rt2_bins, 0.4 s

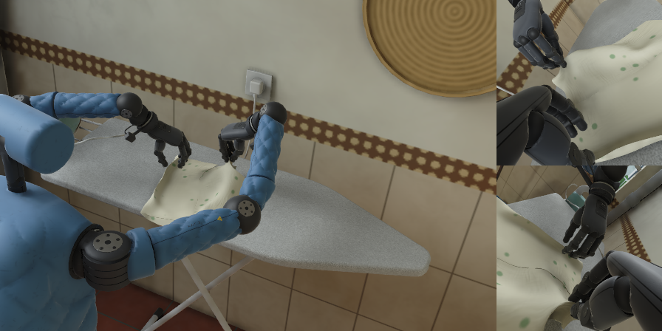R 669 -275 972, 16 8 -98, 3 100 9, 0, tips 15 42 122, 24 55 126, 6 49 123, -13 48 121. L 622 -111 927, 12 -1 -99, -48 87 -7, 27, tips 17 -25 124, 25 -68 125, 6 -69 125, -15 -69 121. Camera -645 -861 1930, 77 31 -56, 42 -91 7

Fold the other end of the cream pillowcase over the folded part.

0 128 128 128 128 128 128 255 128 128 128 128 128 128 128 128 128 128 128 128 79 138 123 110 124 148 160 128 131 128 128 126 128 128 125 128 128 125 128
